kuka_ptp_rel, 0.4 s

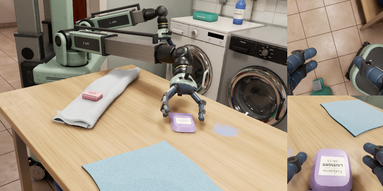R joints 39 96 273 -52 -59 143, 589 -822 42, 2 -89 -46, -98 -10 15, 92, tips 0 -55 146, 12 53 147, -12 54 147. L joints -8 105 41 16 -93 38, 530 31 -27, 16 -30 -94, -89 -46 0, 60, tips 0 39 145, 12 -38 147, -12 -37 147. Torso joints 402. Camera 508 -1603 452, -5 91 -42, 100 8 5

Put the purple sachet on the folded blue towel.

R: PTP_REL {A1 -0.04, A2 -1.14, A3 -1.1, A4 -0.58, A5 0.66, A6 1.09}
R: GRIP(92.4)
L: GRIP(60.3)
